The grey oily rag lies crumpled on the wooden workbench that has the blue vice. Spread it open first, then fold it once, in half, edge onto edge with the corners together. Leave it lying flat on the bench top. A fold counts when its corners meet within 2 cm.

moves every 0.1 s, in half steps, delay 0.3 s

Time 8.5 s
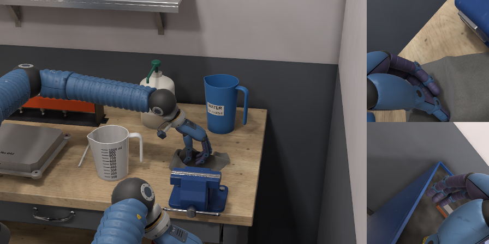C529 R497734498500600500598500483116t515473639i523611642m506611642r489611637e439702384 L502768676496599510400496502024t515478645i523439642m506439642r490438637e364711710

Lt500497499m500503500r500504500
Lt500511499i501495502m500498501r500495500
Lt500511500m500497501
L496496500
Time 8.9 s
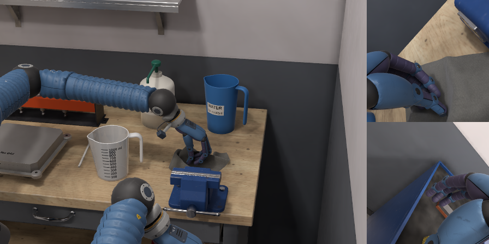C529 R497734498500600500598500483116t515473639i523611642m506611642r489611637e439702384 L502768676496599510400496502009t515467645i522444640m506442641r490444638e363711710

hold
L497496499
hold
hold
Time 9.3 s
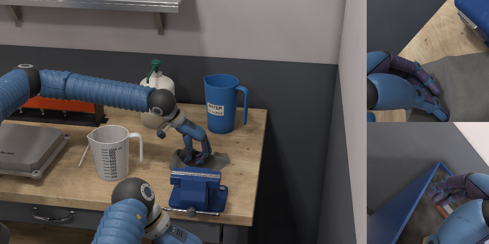C529 R497734498500600500598500483116t515473639i523611642m506611642r489611637e439702384 L502768676496599510400496502023t515478645i523439642m506439642r490438638e363711710

L497500499
L497502499
L497502499
L497502499
L497504499
L497504499
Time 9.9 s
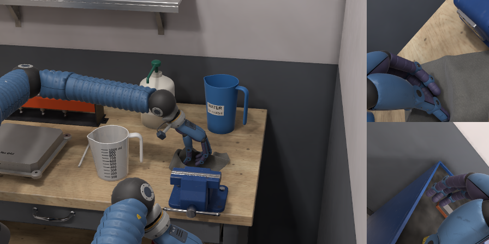C529 R497734498500600500598500483116t515473639i523611642m506611642r489611637e439702384 L502769676496599510400496502024t515478645i523439642m506439642r490438638e363711710

L497502497
L497502497
L497502499
L497496499
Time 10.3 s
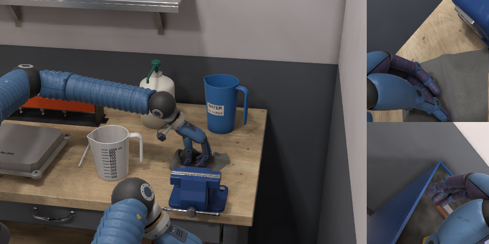C529 R497734498500600500598500483116t515473639i523611642m506611642r489611637e439702384 L502771676496599510400496502024t515478645i523439642m506439642r490438638e363711710

hold
L497496499
hold
hold
hold
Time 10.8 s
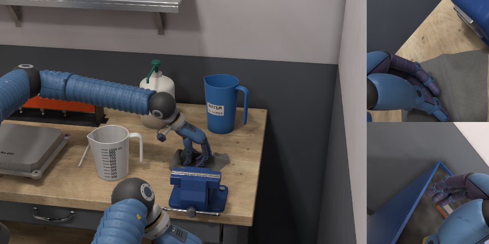C529 R497734498500600500598500483116t515473639i523611642m506611642r489611637e439702384 L502771676496599510400496502024t515478645i523440642m506439642r490438638e363711710

L496496500i500499501
L489498504500496500500t499500500
L478500510500490500500
L466500517500484500500
L458500524499480498500i500499500
L452498526499480498500t501500500
L452496526500480500500
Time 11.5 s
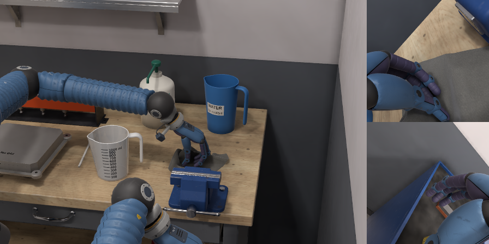C529 R497734498500600500598500483116t515473639i523611642m506611642r489611637e439702384 L500771678496599510400496499024t514478645i523439642m506439642r490438638e361713710

L454496526500478500500
L454496526499478498500
L452496526501480497500i500501500
L455496523501482497500
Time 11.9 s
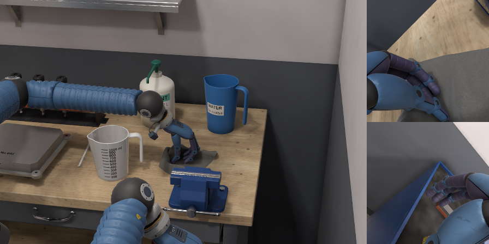C529 R497734498500600500598500483116t515473639i523611642m506611642r489611637e439702384 L491771683496600509401497485024t515478645i523438642m506439642r490438638e351722708

L471496515500488500500
hold
Lt499501500
hold
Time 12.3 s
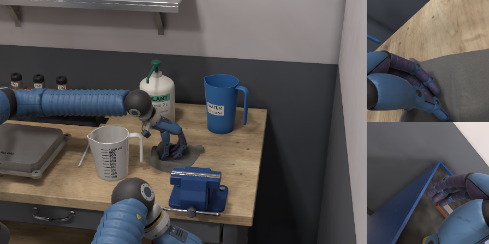C529 R497734498500600500598500483116t515473639i523611642m506611642r489611637e439702384 L482771689496600508405499470023t515478645i523439642m506439642r490438638e341730705

L497490499
L499466498
L506442498501500497500
L521438499500500496500
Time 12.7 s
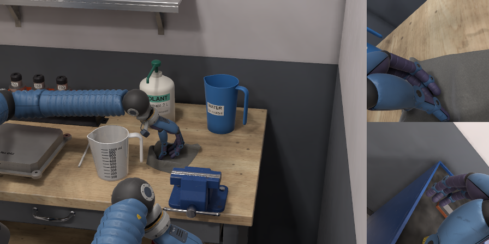C529 R497734498500600500598500483116t515473639i523611642m506611642r489611637e439702384 L481771689496600507405498468024t515478645i523439642m506439642r490438638e340730704

L534450500502500493500
L553470506502500489500e536478510
L567486509502500482500e540478509
L574494510502502478500e539482507
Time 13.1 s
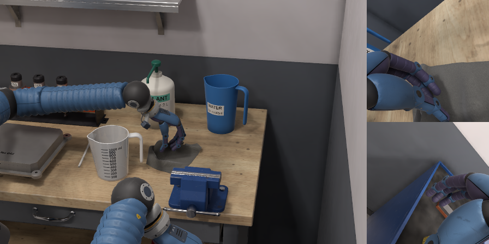C529 R497734498500600500598500483116t515473639i523611642m506611642r489611637e439702384 L483762689497600508405500468024t514478645i523439642m506439642r490438638e343729705

L572496509503502480500e539482507
L544496505501500487500
hold
hold
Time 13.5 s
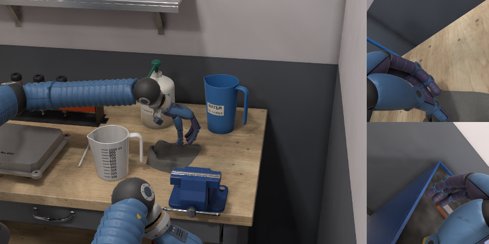C529 R497734498500600500598500483116t515473639i523611642m506611642r489611637e439702384 L497759691508599509406511468024t514478645i523439642m506439642r490438638e351725707

hold
L497496499
hold
L501504497
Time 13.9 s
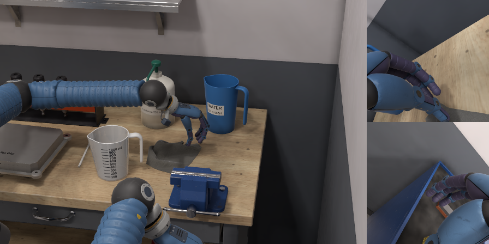C529 R497734498500600500599500483116t515473639i523611642m506611642r489611637e439702384 L504759692514599510406516468024t514478645i523439642m506439642r490438638e354724707

L503520497
L503530497
L505532496
L505532496
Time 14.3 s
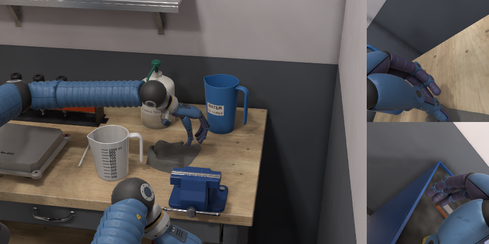C529 R497734498500600500598500483116t515473639i523611642m506611642r489611637e439702384 L504759692514599510407516469024t514478645i523439642m506439642r490438638e354724707

L505532496
L502526495500502500500e507494502
L499510496e505492502
Lt501499500e503494501
